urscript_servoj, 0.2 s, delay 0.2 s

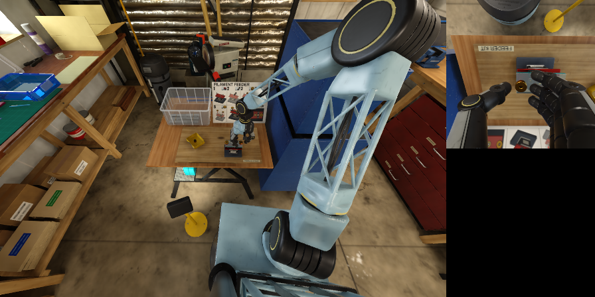R joints 13 35 36 120 -35 36 -45, 595 159 133, 0 0 -100, -5 100 0, 36, tips 0 -31 176, 30 28 178, 0 29 179, -30 28 178. Torso joints 480. Camera 12 211 870, 57 6 -82, 11 -99 0
servoj([0.2269, 0.6072, 0.6331, 2.0860, -0.6090, 0.6346, -0.7909])
rq_move(194)
set_thumb([0.000, -0.031, 0.176])
set_index([0.030, 0.028, 0.178])
set_middle([0.000, 0.029, 0.179])
set_ring([-0.030, 0.028, 0.178])
set_torso([0.480])

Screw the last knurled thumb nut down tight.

servoj([0.3749, 0.6878, 0.8282, 2.0860, -0.7948, 0.7147, -1.4366])
rq_move(195)
set_index([0.030, 0.029, 0.179])
